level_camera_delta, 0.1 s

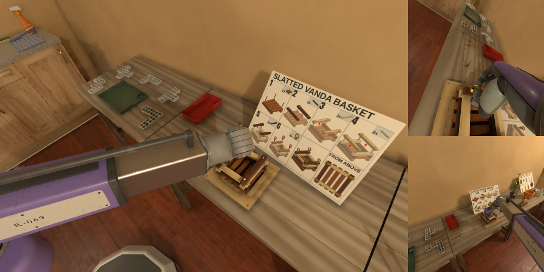R -26 604 438, 0 100 0, -40 0 92, 0, tips 17 40 103, 20 50 101, 7 33 75, -8 30 68, -17 31 60. Base. Camera 1485, -10 73 68, 99 14 0

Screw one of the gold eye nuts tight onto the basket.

R500500499500546500500t501503499i500498499m500501505r500500503l500500505
